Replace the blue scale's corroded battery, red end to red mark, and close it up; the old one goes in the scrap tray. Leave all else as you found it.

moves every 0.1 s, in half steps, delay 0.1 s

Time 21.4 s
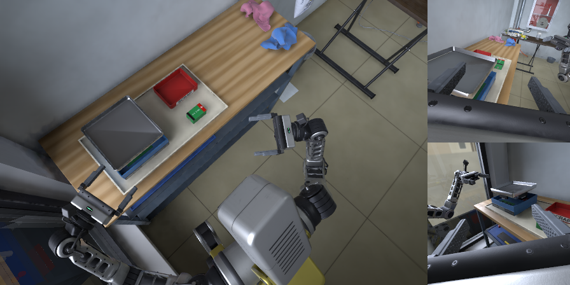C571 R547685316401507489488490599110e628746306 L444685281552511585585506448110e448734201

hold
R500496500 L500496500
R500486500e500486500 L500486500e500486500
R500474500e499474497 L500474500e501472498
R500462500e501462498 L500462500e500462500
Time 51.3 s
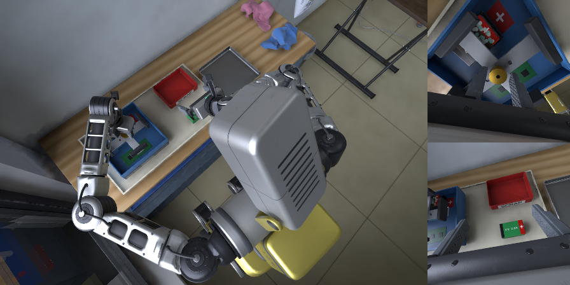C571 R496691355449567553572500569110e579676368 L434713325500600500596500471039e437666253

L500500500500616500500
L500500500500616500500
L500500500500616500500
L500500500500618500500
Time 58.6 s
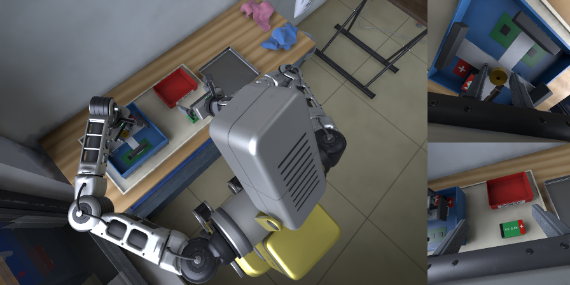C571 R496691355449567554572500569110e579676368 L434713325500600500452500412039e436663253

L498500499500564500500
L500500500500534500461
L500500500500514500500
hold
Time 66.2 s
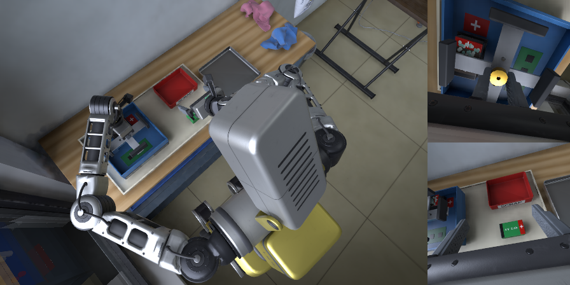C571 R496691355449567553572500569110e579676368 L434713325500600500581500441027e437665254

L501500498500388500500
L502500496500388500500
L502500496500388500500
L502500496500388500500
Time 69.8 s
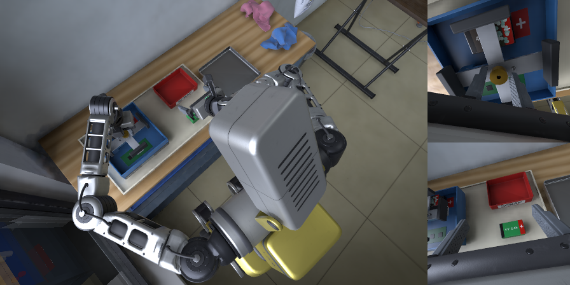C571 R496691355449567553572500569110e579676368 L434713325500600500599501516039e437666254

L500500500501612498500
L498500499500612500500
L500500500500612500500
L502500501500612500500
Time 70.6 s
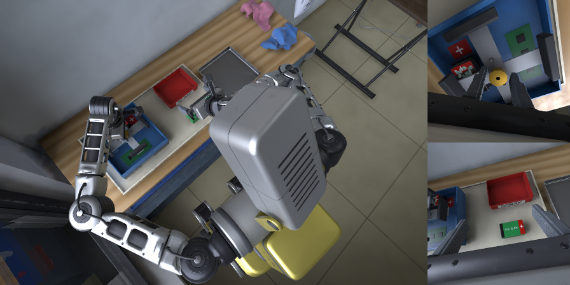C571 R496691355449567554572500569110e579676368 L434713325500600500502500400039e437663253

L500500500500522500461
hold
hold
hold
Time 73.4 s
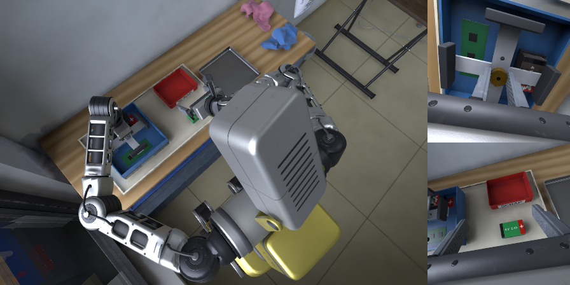C571 R496691355449567553572500569110e579676368 L434712325500600500428500570027e439671254

L502496501500500500500
hold
hold
L502482501
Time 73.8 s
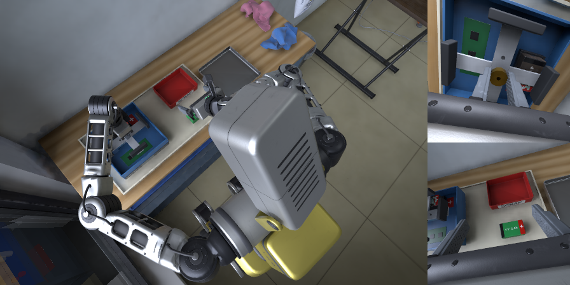C571 R496691355449567553572500569110e579676368 L434712325500600500427500569027e439671255

L502466501
L502452501e495468502
L501450498e491452500
L498466499e495466502
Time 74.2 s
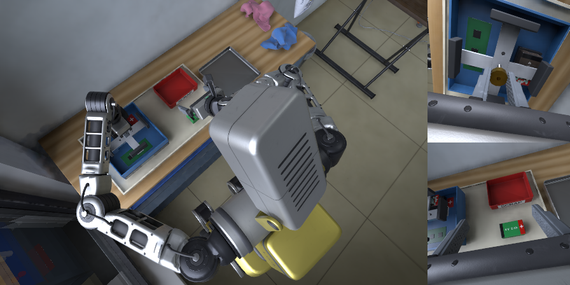C571 R496691355449567554572500569110e579676368 L434705325500600500428500569027e438667255

Le498486499
L500500500
hold
R496500498498500499491 L498500495500504500500
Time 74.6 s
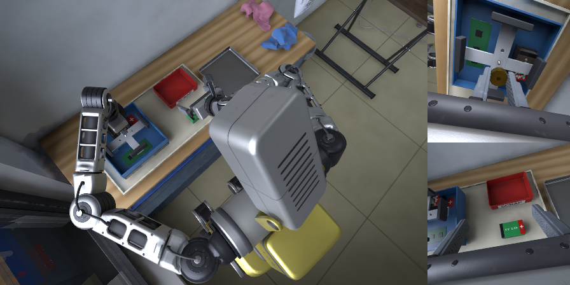C571 R496691355449567554572500569110e579676368 L434701325500600500428500569027e437662255

R478502490e478482501 L487500476500520500500
R455504477500500500480e455460502 L472502452500540500500
R430506466e429452492 L457502425500562500500
R415506459498500499483e413462478 L450502407500576500500
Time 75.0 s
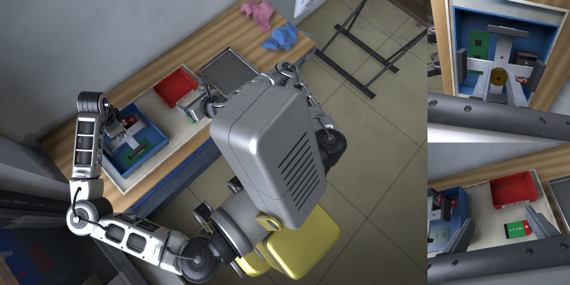C571 R491692352449567553572500569085e573671368 L431701320500600500439500580027e435663250

R407506453496500498500e408466466 L445502400500582500500
R405508452498500499485e408474456 L445502400498586499500
R406508455498500499500 L445504400498588499500
R411508455498500499491 L448514403500590500500
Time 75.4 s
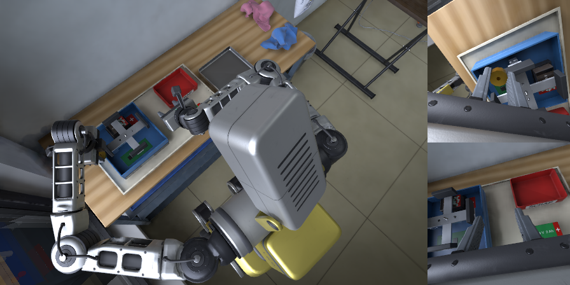C571 R471694343450569553572500569053e553664361 L419702298500600500497500600027e432662229

R425506461 L458542424500594500500
R444504472 L471572447500594500500
R471502487498498499500 L486594474500588500500
L496604494499578502500
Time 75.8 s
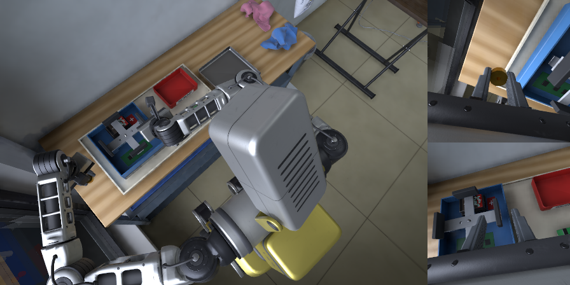C571 R455695335450569552573500569044e539663349 L410711281500600500562500578027e433663213

L500590500499564502500
L502568501500548500500
L500536500502526501500
hold
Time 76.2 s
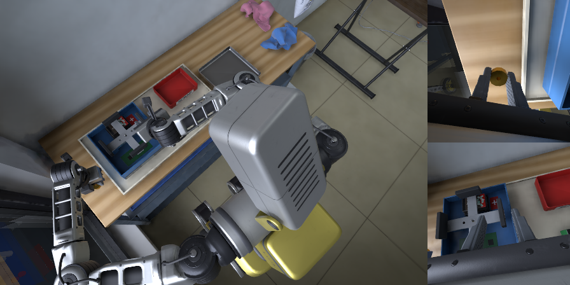C571 R454695334450570551572500569044e539663349 L409730280500600499592500539027e434669213

L500498500500502500500
hold
hold
R490520513502500501503
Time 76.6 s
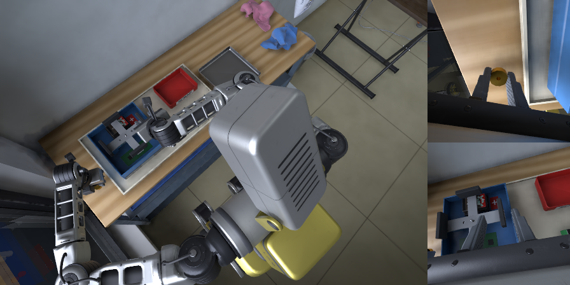C571 R454695334450570551572500569044e539663349 L409732280500600500594500535027e434669213

R480538524502500501496
R477546527
R478544525 L500502500
R484538517 L500508500
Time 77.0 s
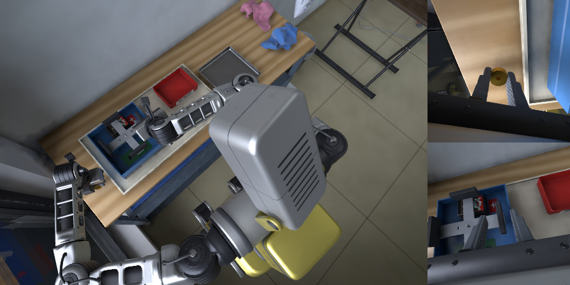C571 R450702338450569552572500569040e539666348 L409732280500600500594500535027e434669213

R491532509 L500516500
R497528503 L500518500
R498526504 L500516500
R497516501
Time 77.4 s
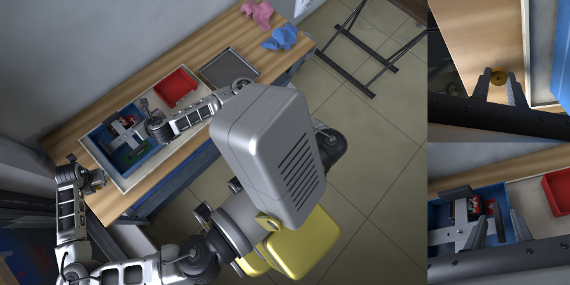C571 R448709341450569552572500569040e538670347 L409735280500600500593500536027e434670213

L500502500
R501500498
R500500500500500500460 L500502500500500500523
hold
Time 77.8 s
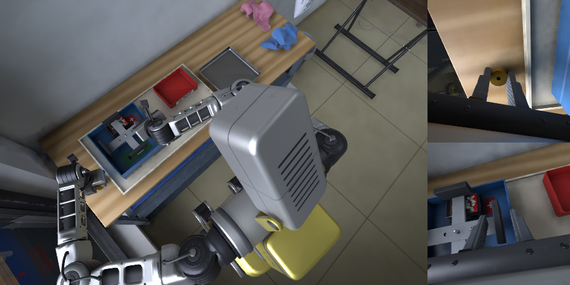C571 R447712341450569552572500569040e538671347 L409736280500600500594500535027e434670214

R500500500
hold
R500498500 L500494500
R500490500 L500470500
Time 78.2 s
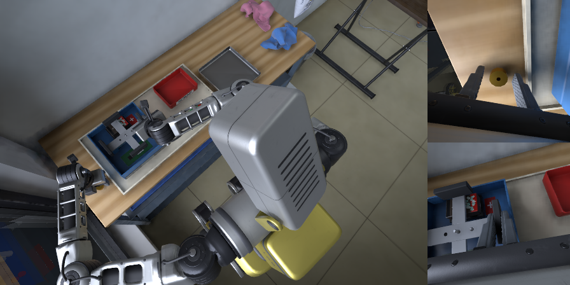C571 R447712341450569552572500569011e538671347 L409736280500600500594500535050e434670214

R500478500 L500444500
R502470501 L500432500
R503468499 L500436500
R500462500 L500462500
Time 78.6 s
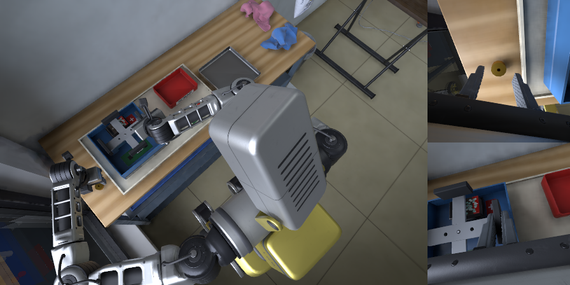C571 R447708341450569552572500569011e538669347 L409726280500600500594500535050e434667213

R498460499 L501488498
R498474499
hold
hold
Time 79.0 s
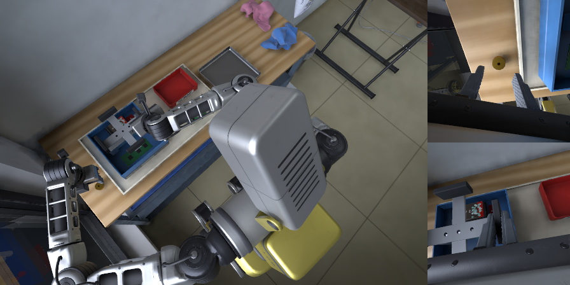C571 R447701341450569552572500569011e538665348 L409721280500600500594500535050e434666212

hold
R521500516 L500480513511492509509
R543500535 L501458527522486519519
R565502556 L502444534529484524500
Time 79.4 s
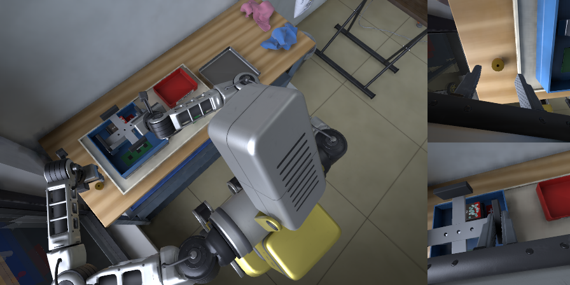C571 R450701344450569552572499569011e539666349 L409718282495600506592503539069e434665211

R579502567 L502444534530484525510
R587502575 L503450537530484525500
R588502576 L508458545533484524507
R588504576e603494545 L522470567534484522500
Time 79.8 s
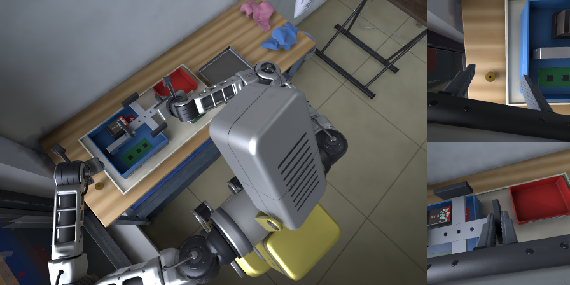C571 R468701359450569552572500570011e557667362 L410706290474593526585509552086e435663205

R588504576e607494536 L537482587533486519505
R588502578e607492527 L545494598531488519500
R588502576 L548502601529488518506e490530570
R588502576 L549506599530488516500
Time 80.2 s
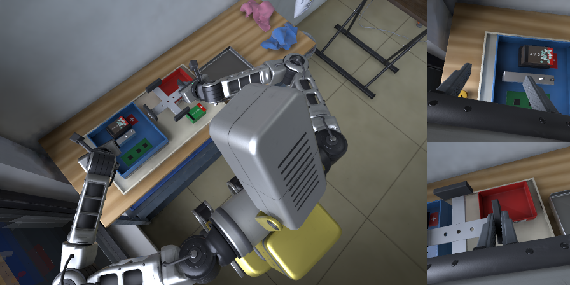C571 R488702376450569552572500570011e581666370 L418703310457579544578507562097e434666212

R588502576 L547504594530490516503
R588504576 L539504577525492512500
R588502576 L527504556518494508500
R588502576e591484478 L514502531511498505500
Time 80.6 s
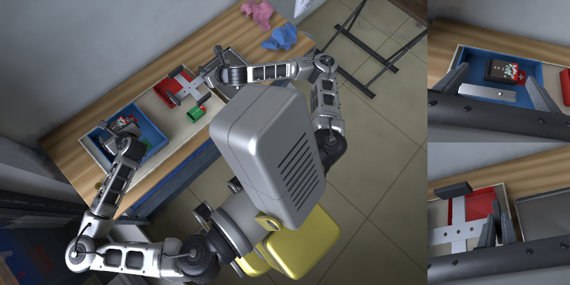C571 R508703392450569552572500570011e605664370 L428704329447564555573501569100e434674229

R588502576e587480474
R588502576e577482471
R588502576
R587500575
